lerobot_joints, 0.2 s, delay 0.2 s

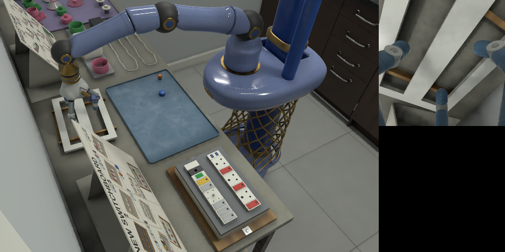R joints 6 67 2 38 -2 75 1, 702 -63 55, 0 0 -100, 100 -10 0, 87, tips 0 -51 146, 45 25 147, -44 26 147. Torso joints 523. Base. Camera 818 842 927, -36 -57 -74, -87 49 5
{"j1.pos": 6.1, "j2.pos": 67.4, "j3.pos": 1.8, "j4.pos": 38.2, "j5.pos": -1.9, "j6.pos": 74.5, "j7.pos": 0.7, "grip.pos": 61, "thumb_x.pos": 0.0, "thumb_y.pos": -51.5, "thumb_z.pos": 146.3, "index_x.pos": 44.5, "index_y.pos": 25.4, "index_z.pos": 147.1, "middle_x.pos": -44.4, "middle_y.pos": 25.6, "middle_z.pos": 146.8, "t1.pos": 523.3, "forward.pos": 0.0, "left.pos": 0.0, "turn_left.pos": 0.0}

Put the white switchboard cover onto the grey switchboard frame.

{"j1.pos": 6.3, "j2.pos": 67.5, "j3.pos": 1.8, "j4.pos": 40.1, "j5.pos": -1.6, "j6.pos": 72.2, "j7.pos": 0.9, "grip.pos": 62, "thumb_x.pos": 0.0, "thumb_y.pos": -51.5, "thumb_z.pos": 146.3, "index_x.pos": 44.9, "index_y.pos": 25.5, "index_z.pos": 147.1, "middle_x.pos": -44.9, "middle_y.pos": 25.7, "middle_z.pos": 146.8, "t1.pos": 523.3, "forward.pos": 0.1, "left.pos": -0.2, "turn_left.pos": 0.0}
